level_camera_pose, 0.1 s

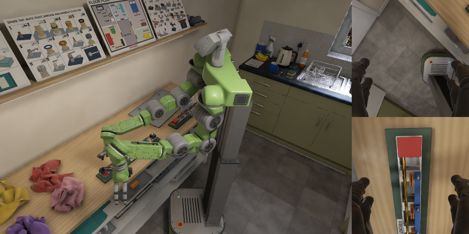R -343 1135 997, -2 100 2, -79 -3 61, 126, tips 18 -74 146, 18 74 147, -18 74 147, -18 -74 147. L -197 922 661, 0 100 0, -4 0 100, 126, tips 18 74 147, 18 -74 147, -18 -74 147, -18 74 147. Base. Camera 2068, 3 60 80, 100 -5 0
R414784499498600502421497561126t500500500i500500500m500500500r500500500 L451731415500600500496500600126t500500500i500500500m500500500r500500500 B500500500

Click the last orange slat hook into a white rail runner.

R414779499
